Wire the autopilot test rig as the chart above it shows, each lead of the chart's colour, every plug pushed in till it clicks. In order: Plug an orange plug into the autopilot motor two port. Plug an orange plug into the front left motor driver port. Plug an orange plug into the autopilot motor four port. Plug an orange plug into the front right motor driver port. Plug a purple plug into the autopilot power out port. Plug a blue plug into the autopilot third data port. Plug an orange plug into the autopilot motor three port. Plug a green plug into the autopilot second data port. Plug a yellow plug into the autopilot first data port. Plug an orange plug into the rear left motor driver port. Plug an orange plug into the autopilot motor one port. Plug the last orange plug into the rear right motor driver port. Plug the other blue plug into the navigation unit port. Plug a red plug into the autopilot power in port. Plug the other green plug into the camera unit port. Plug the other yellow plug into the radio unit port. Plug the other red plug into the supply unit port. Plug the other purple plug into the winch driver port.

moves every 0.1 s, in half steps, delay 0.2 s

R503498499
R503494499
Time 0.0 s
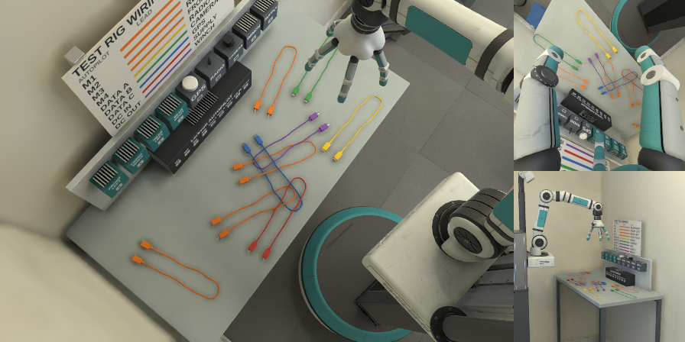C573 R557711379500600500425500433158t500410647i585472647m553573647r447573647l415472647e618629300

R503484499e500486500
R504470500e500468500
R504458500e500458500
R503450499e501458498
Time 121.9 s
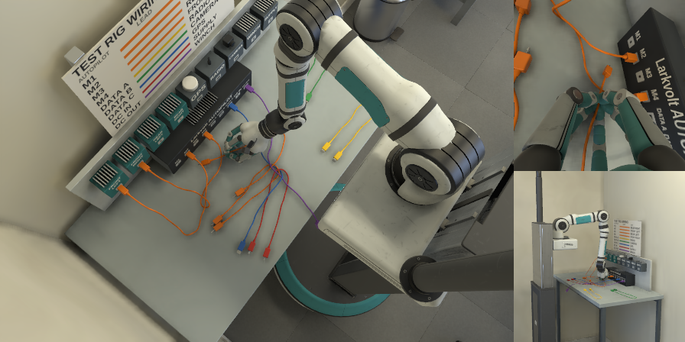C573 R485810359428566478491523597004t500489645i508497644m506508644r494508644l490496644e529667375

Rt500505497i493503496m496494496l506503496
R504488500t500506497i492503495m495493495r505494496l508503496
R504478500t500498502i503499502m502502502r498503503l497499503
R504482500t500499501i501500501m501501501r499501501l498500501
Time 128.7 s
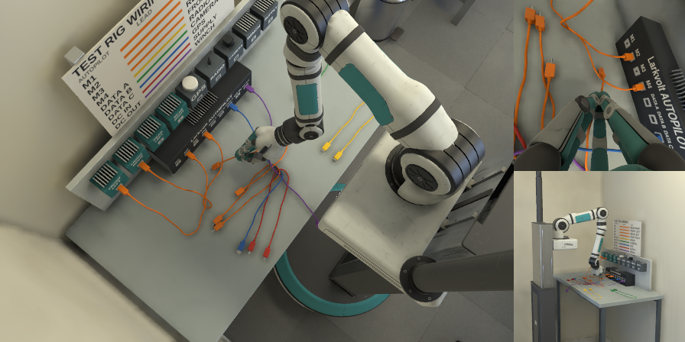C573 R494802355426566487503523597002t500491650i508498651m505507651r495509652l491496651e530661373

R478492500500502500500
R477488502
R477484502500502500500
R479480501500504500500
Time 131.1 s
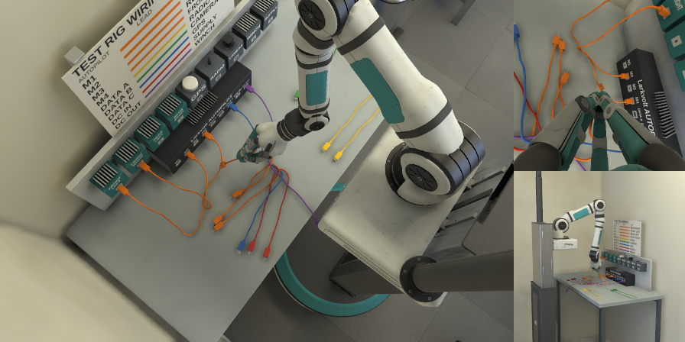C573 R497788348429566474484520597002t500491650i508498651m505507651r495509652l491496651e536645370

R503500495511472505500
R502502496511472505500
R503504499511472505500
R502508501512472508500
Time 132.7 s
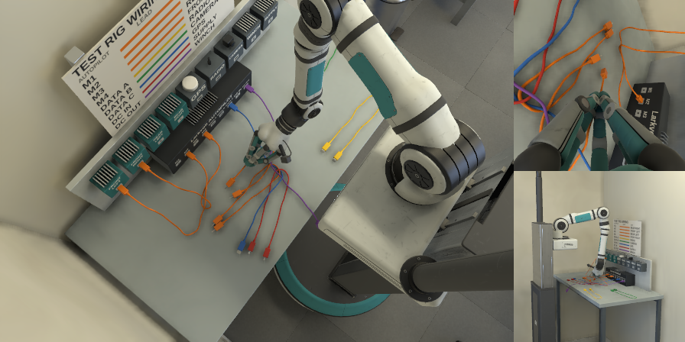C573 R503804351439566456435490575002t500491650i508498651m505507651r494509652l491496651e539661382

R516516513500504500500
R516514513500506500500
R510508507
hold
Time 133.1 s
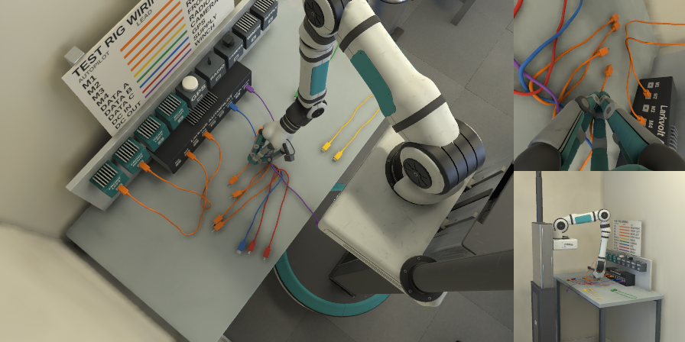C573 R506808354438565457437491577002t500491650i508498651m505507651r494509652l491496651e542666385

R503498499
R503498499
hold
hold
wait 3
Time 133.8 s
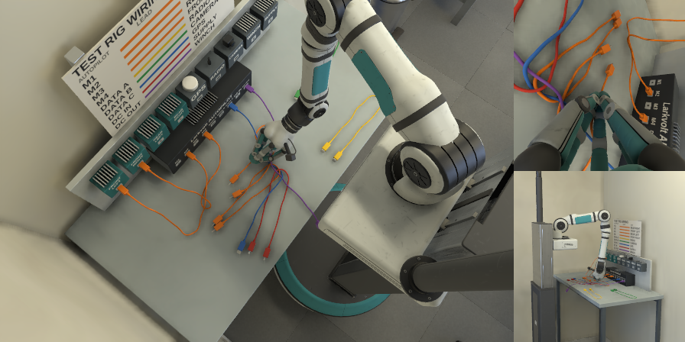C573 R506809355437565457438491578002t500491650i508498651m505507651r494509652l491496651e543666386

hold
hold
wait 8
R503498499497504496500t500515492i479506489m488482489r513481489l521508489
R502496501492508494500t500503496i491503494m495492494r506491494l510504494
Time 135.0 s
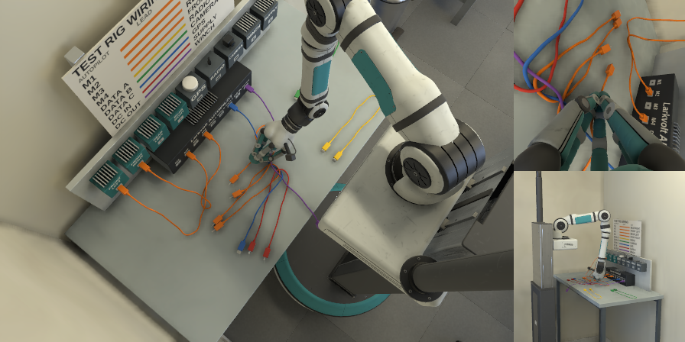C573 R506809355437565457438491578002t500491650i508498651m505507651r494509652l491496651e543666386

R500496500488512492500t500487498i511496498m507509498r494508498l490497498
R502496501485516490500t500477497i522493497m514519497r487517497l478494497
R503496499483518489500i523493497m516521497r485520496l475493496
R503496499483518489500t500484499i518494497m512516497r487517496l479494496
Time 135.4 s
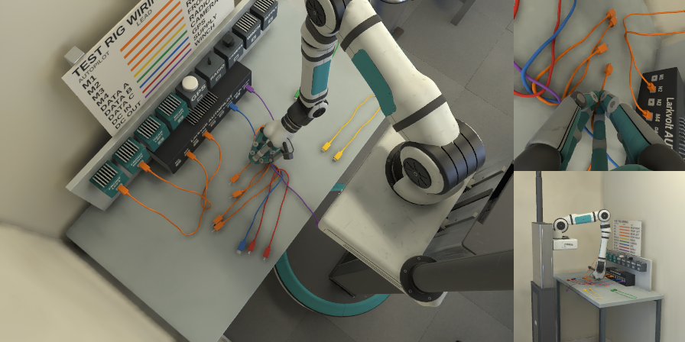C573 R506808355438566457445502583016t500482648i514495649m508512649r491512650l486495649e543665385

R501496498485516490500i510497498m506508498r494509498l490497498
R503494499487516491500t500497500r498503499l495498499
R503492499488512492500
R502492501490510493500l499499500
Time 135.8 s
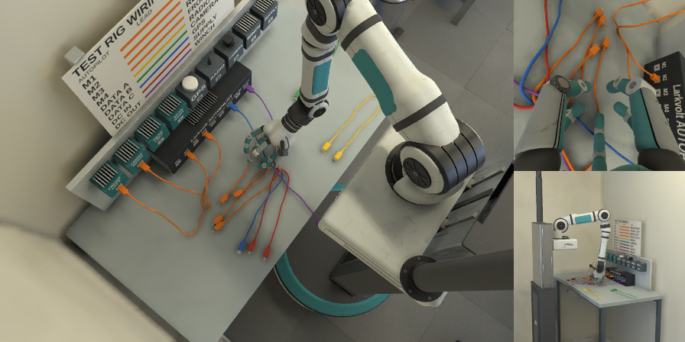C573 R506807355437566458457516589052t500466647i532490646m520527646r480528646l468490646e543665385

R500492500493508496500
R501488498495506497500l501500500
R501478498
R497472496
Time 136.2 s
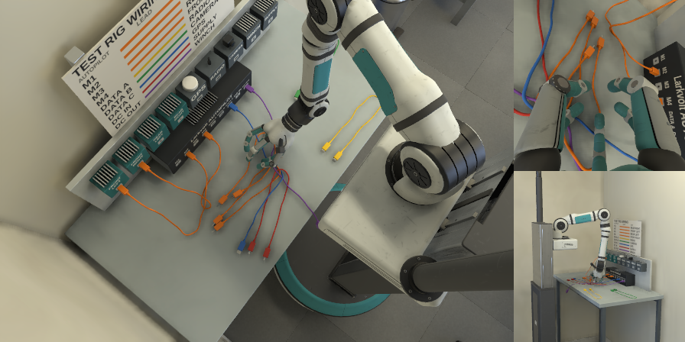C573 R506806355437566458463523590052t500466647i532489646m520527646r480528646l467489646e543663385

R496474496
R495480493
R491488491500498500500
R490496488500496500500
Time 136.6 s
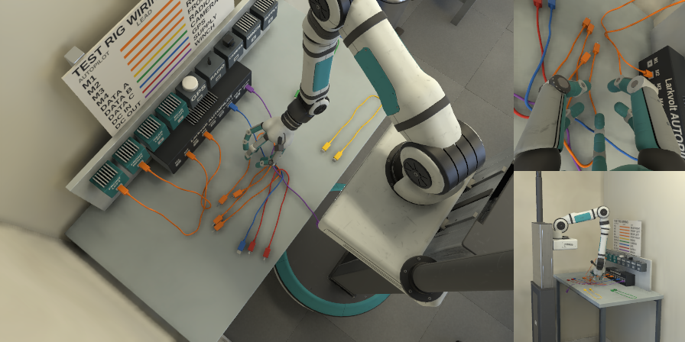C573 R505800354438566458463523590052t500466647i532489646m520527646r480528646l467489646e542658383

R488498487500490500500
R487498487500486500500
R484498483500482500500
R483498480500478500500
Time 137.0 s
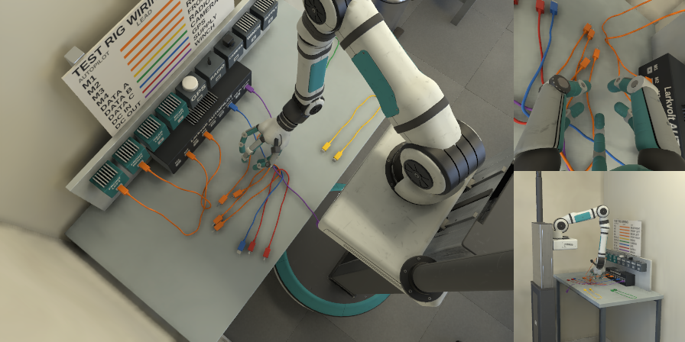C573 R502800351441566454457523587052t500466647i532489646m520527646r480528646l467489646e539657380

R479498479500474500500
R479498476500472500500
R478500473500470500500
R477500475499470502500
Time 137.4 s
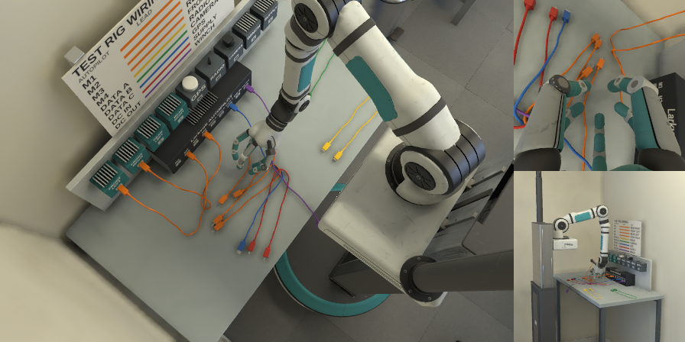C573 R497800346451566443442523578052t500466647i532489646m520527646r480528646l467489646e534657376

R486498484499480502500
hold
hold
hold
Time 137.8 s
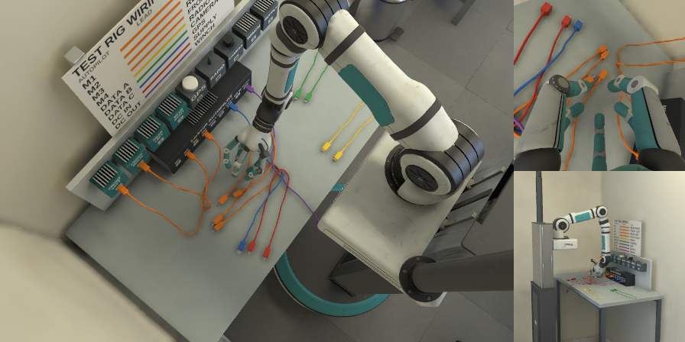C573 R494800342459566436431523568052t500466647i532489646m520527646r480528646l467489646e530658372

R504498487500512500500
R507498472500524500500
R508498466500528500500
R510498467500528500500
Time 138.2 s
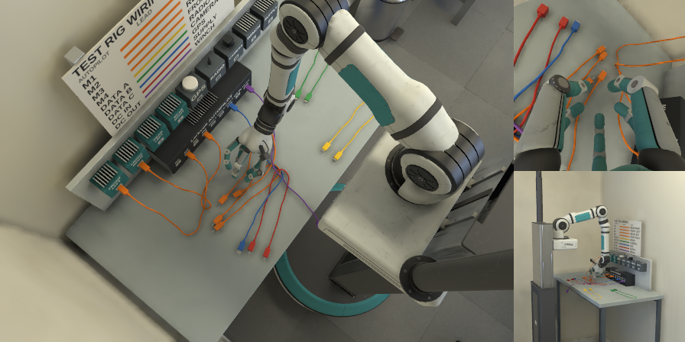C573 R494800339454566440437523574052t500466647i532489646m520527646r480528646l467489646e530657371

R510498467500528500500
R510498467500528500500
R510498467499528502500
R511500470499526502500
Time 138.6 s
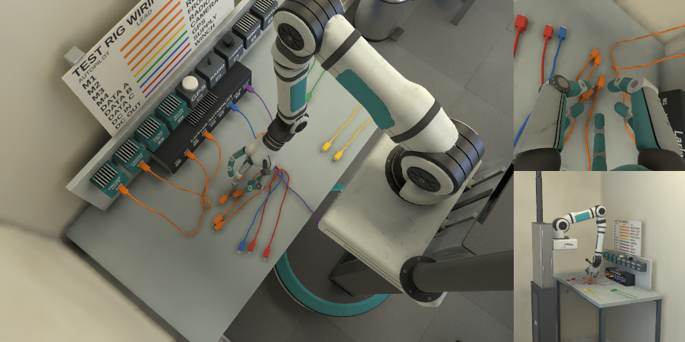C573 R496800332443566451454524586052t500466647i532489646m520527646r480528646l467489646e526657367

R509500482500516500500
R504498496
hold
hold
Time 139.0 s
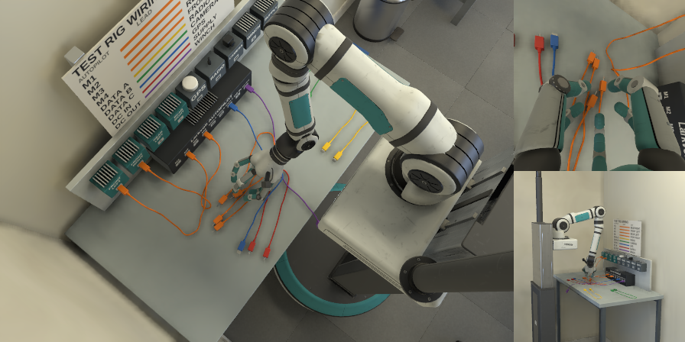C573 R497800328437566459466524591052t500466647i532489646m520527646r480528646l467489646e523658364

R494506499
R486516497
R484524496
R484530496
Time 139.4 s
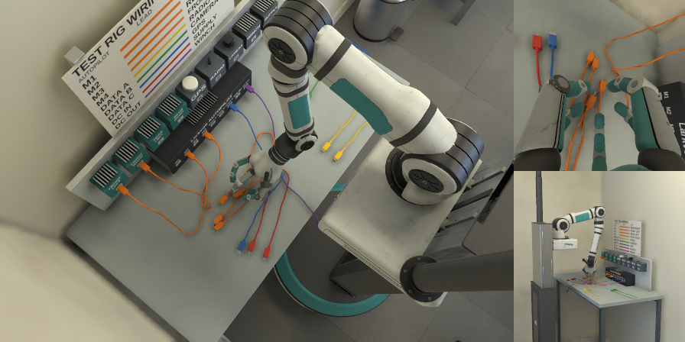C573 R495802328437566459465524591052t500466647i532489646m520527646r480528646l467489646e522660363

R487530498502502501500
R494528499
R498520499
R502514501t500502499i499500500m499499500r501499500
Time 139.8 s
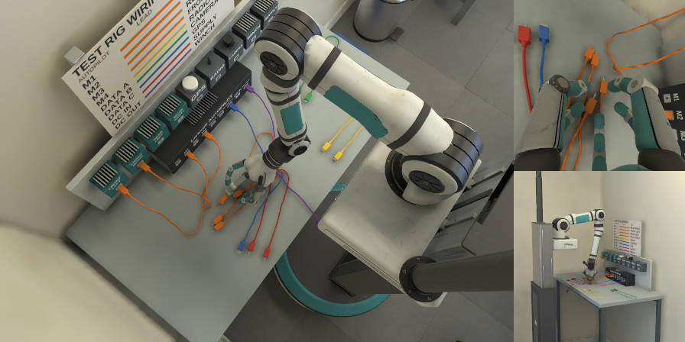C573 R491809327436566460466523591052t500466647i532489646m520527646r480528646l467489646e519667361

R502508501t500506499i496501500m497496500r503496500l504501500
R502508501t500509499i492503500m495494500r504494500l506503500
R501508498t500511500i490503500m494492500r504492500l508505500
R501508498t500510501i489504500m493491500r504490501l509506501
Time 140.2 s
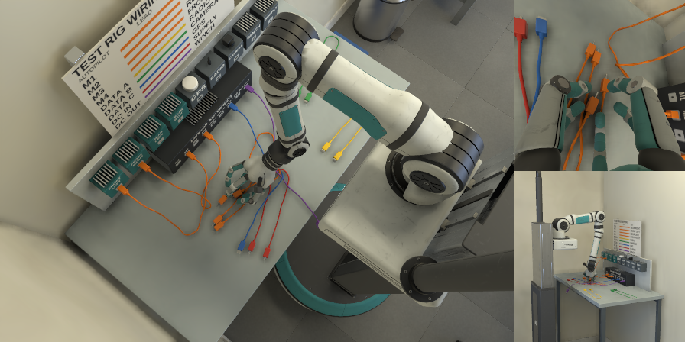C573 R491811328437566460466523591043t500471646i530490646m518525646r484525646l472488646e518669361

R501506498t500501500i497501499m498497499r499497500l501503500
R501504498t500509495i485505493m491487493r507487493l512507494
R501504498t500519489i474508483m484478483r514477483l524511484
Rt500525486i468510478m481473478r518472478l530513479
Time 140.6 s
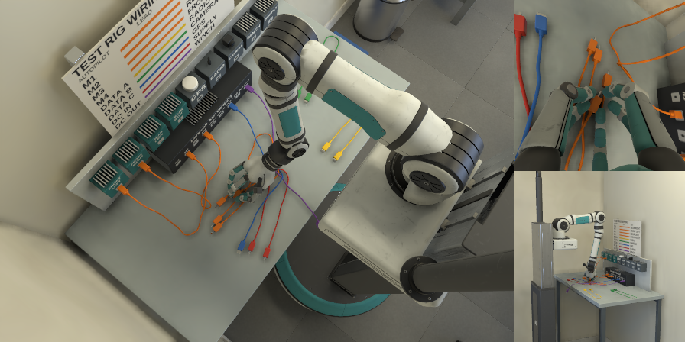C573 R491812328437566460466523591026t500478646i520494645m512517645r490518645l480491645e518670361

Ri477508483m486480483r513474480l525514480
Rt500512493i483506488m488484487r510477483l521516484
Rt500508495i487504491m490487490r508480487l517514487
Rt500503499i493502497m494493496r504486493l511512494
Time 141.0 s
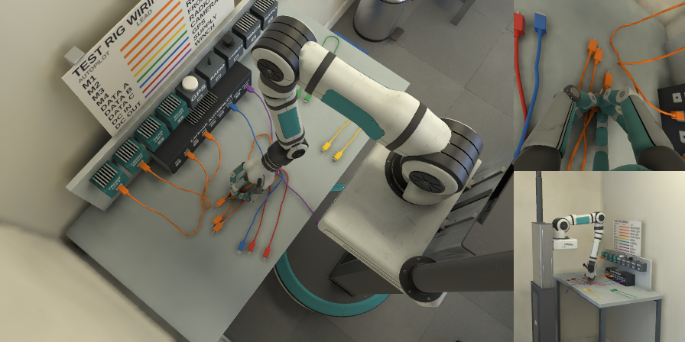C573 R491813327436566460466523591006t500491641i507498639m506508640r497514642l488489642e518671361

R502490501i494502497m495493496r503486493l510511494
R502482501t500505498i492503496m494492495r504485492l511512493
R503480499t500512492i483506488m489485487r510477483l520515484
R503480499t500515489i479507483m487482482r512474479l524516480
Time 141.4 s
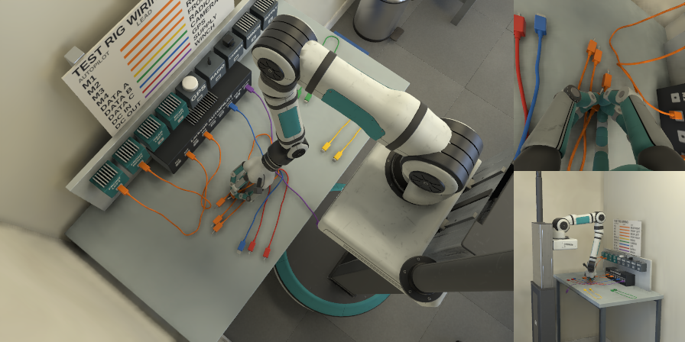C573 R491811327436566460466523591008t500489642i508497641m505508641r496515644l488489643e518669361

R502478501t500515489i479507483m487481482r513473478l524517479
R502476501
R504474500
R503474499
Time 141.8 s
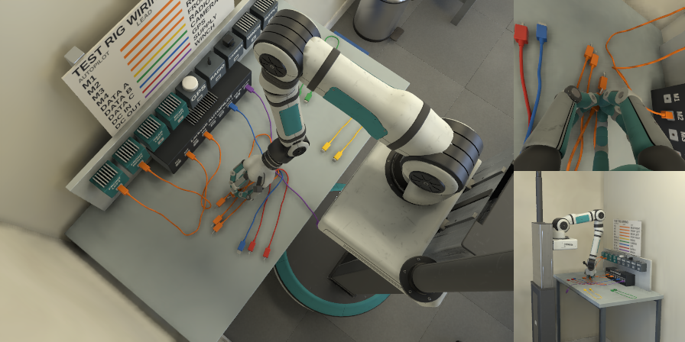C573 R491806327436566460466523591005t500491641i507498640m505507641r497513643l489489643e519664361

R502482501
hold
hold
hold
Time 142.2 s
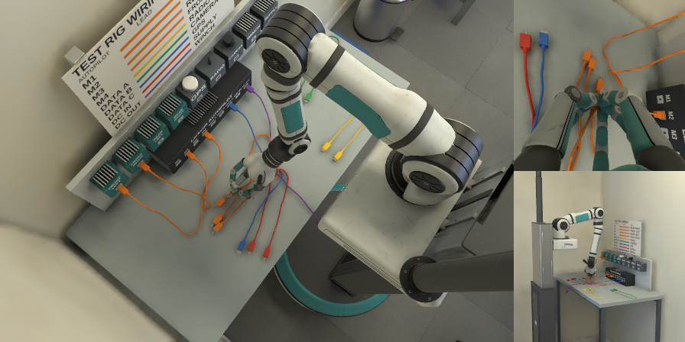C573 R491803327436566460466523591005t500491641i507498640m505507641r497513643l489489643e520661360

R506492505498506499500
R512488513498514499500
R518486518500522500500
R524488523500528500500
R529488530499536497500
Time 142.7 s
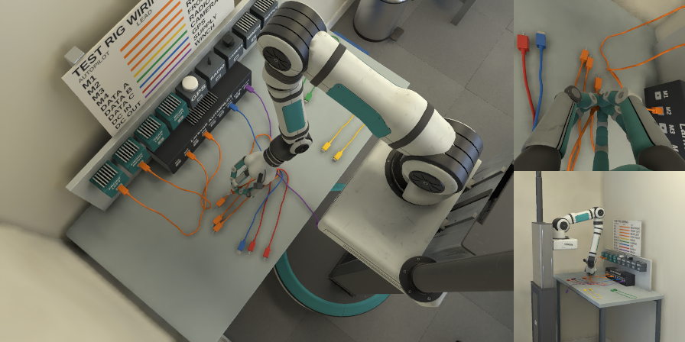C573 R492802329434566464473524593005t500491641i507498640m505507641r497513643l489489643e521660361

R532490534499542497500
R530490538501548498500
R528486543503550499500
R508468555504548500500
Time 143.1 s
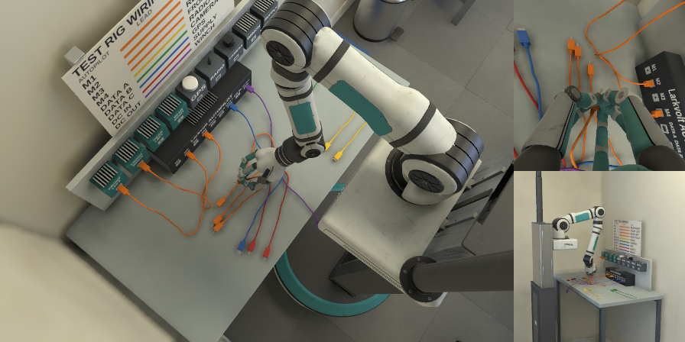C573 R498799337428567484501525597005t500491641i507498640m505507641r497513643l489489643e521659362

R483448565505546503500
R455442567502542505500
R435452559501540507500
R422488539501542507500
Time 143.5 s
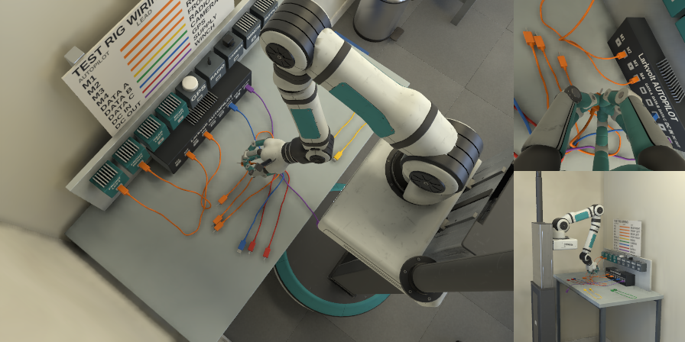C573 R497791350426567511535523591005t500491641i507498640m505507641r497513643l489489643e522650356

R420526516503544508500
R433554495504542506500
R447566485505538507500
R457562487505530507500
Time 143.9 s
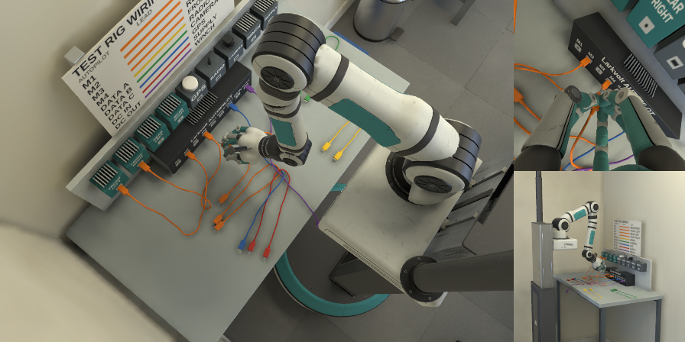C573 R481792358430562535560525576005t500491641i507498640m505507641r497513643l489489643e512654338

R462550496504522504500
R468530506502512501500
R474512512500506500500
R487502509t500515490i479507483m486481482l524517479
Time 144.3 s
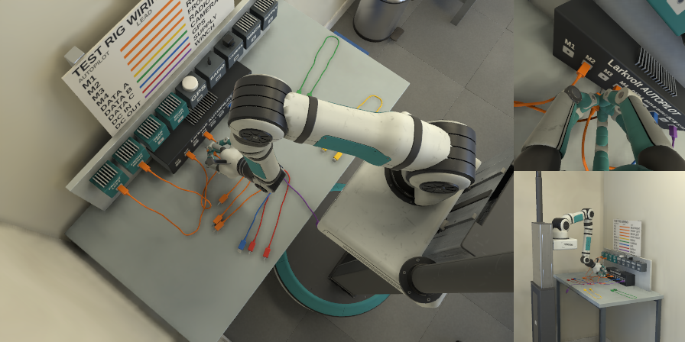C573 R471804357436559550573525563005t500491641i507498640m505507641r497513643l489489643e506666327

R496498503
hold
hold
R502498501505498507500
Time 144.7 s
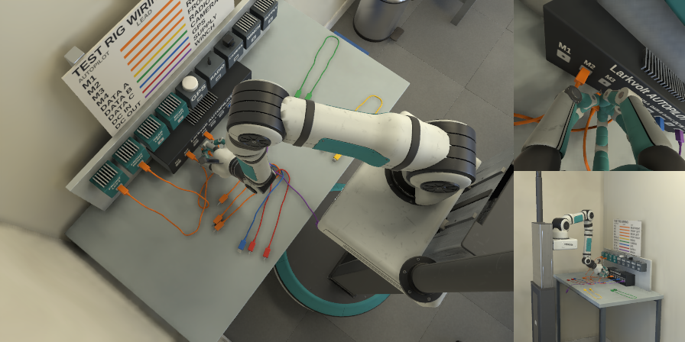C573 R468805359437559551574525562005t500491642i507498640m505507641r497514643l489489643e506667327

R502500501511498514500
R502500501512498515500
R502498501511496514500
R501500503
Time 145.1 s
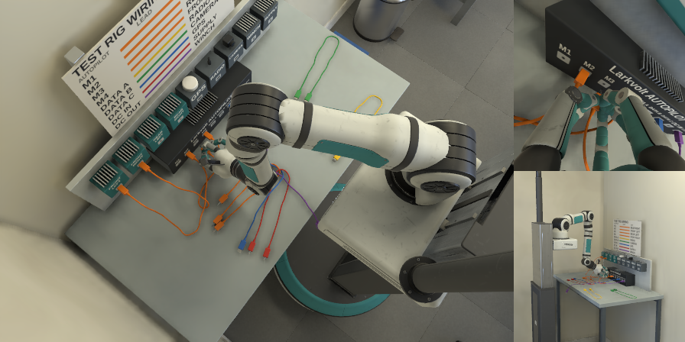C573 R468805359433552553572526564005t500491642i507498640m505507641r497514643l489489643e505672326

R497498505503500504500
R494498508
R492498507
R491498509
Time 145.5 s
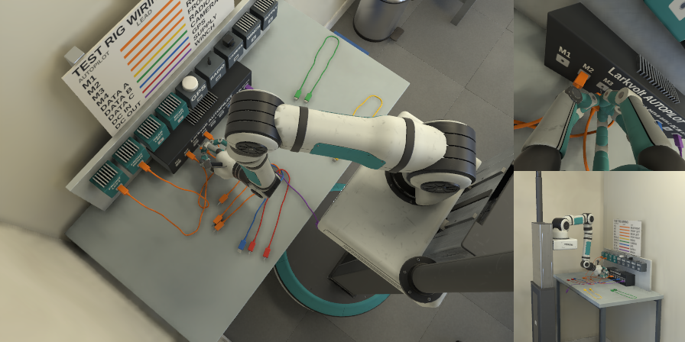C573 R467805360430546555570527566005t500491642i507498640m505507641r497514643l489489643e504675327

R491498509
R491496509m486480482r513473478
hold
hold
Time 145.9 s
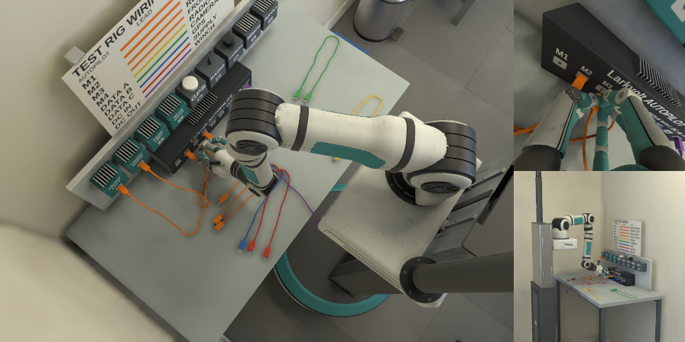C573 R466805361430547555570527566005t500491642i507498640m505508641r497514643l489489643e505675328

hold
R482496513496500498500
R475494519494500495500
R471492521496500496500
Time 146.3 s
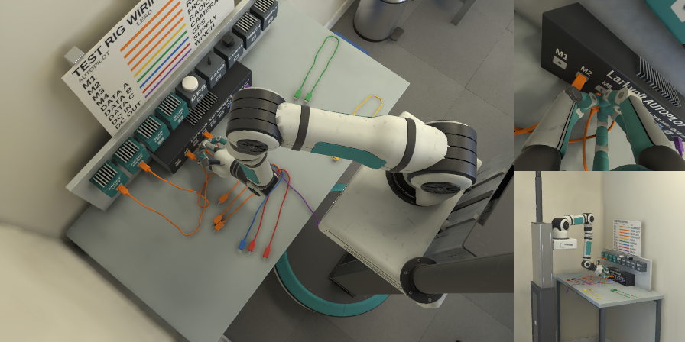C573 R466806361431549554570527566005t500491642i507498640m505508641r496514643l489489643e505674328

R477496520497500496500l524518480
R485496512
Ri480507484m487481482r513473478l524517480
Rt500513491i480506485m489481483r515483482l522510483
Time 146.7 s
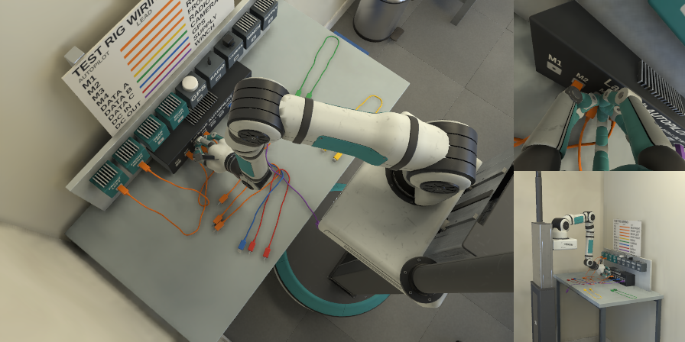C573 R462805364432552552571526565000t500492641i507499640m503508641r493505642l490494642e506670331

Rt500512492i481505486m490481484r515485484l521511483
Ri482504487m490481485r514486485l521511484
Rt500511493m491482486r514487486l520511485
Rt500508495i486503491m492484489r511490490l516510488
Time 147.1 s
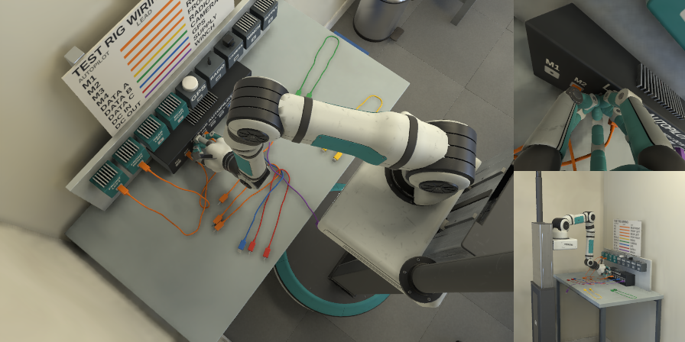C573 R461805364432551553571526565000t500492641i507499640m502509641r493503641l490493642e506671331

Rt500504498i493502496m495489494r507495495l510508493
R505498498t500500499i497501498m497493496r504498497l506507495
R509498496t500489502i509497502m504503500r496508501l494503500
R510498494t500480503i520494505m510512503r489518504l483499503
R513498493t500479504i521493505m512514503r488520505l482499503
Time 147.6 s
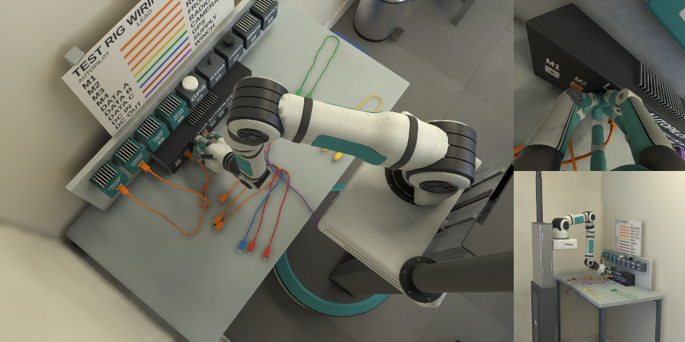C573 R462805364432552553571526565004t500490642i509499641m503510643r492504641l488492643e506671331

R516496490
R520496488t500497502i509496504m505504502r497507503l496499502
R523494485t500498501i508496502m504503501r498506501l497499501
R528492480i501498501m501500501r500503501l500499501
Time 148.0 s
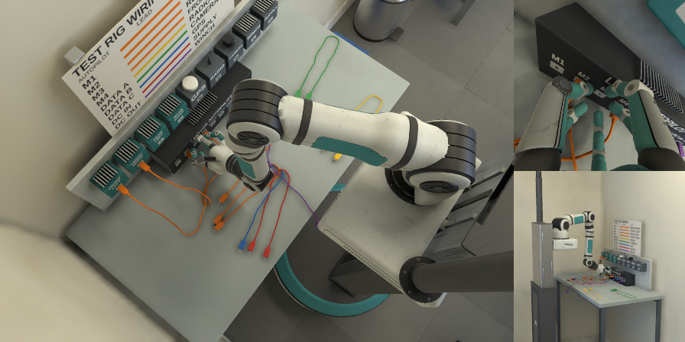C573 R465804361432552553571527565042t500470646i528493646m515523646r482523646l471492646e505670329

R524490483501492498500t500501500i499500500m501500500r501500500l501500500
R517492488499482497500i496501500r502498500l503500500
R513492493498478495500
R512492495496476494500
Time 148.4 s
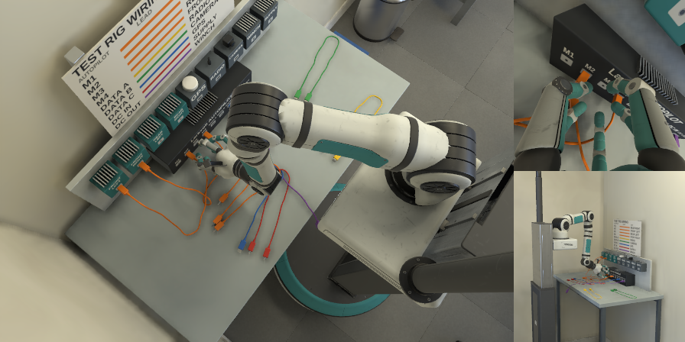C573 R469803357430553548567526570042t500471647i529491647m516523647r483524647l472491647e506669329

R510492494496474494500t500501500
R510492494498474495500
R510494494498476495500
R512494495496476494500
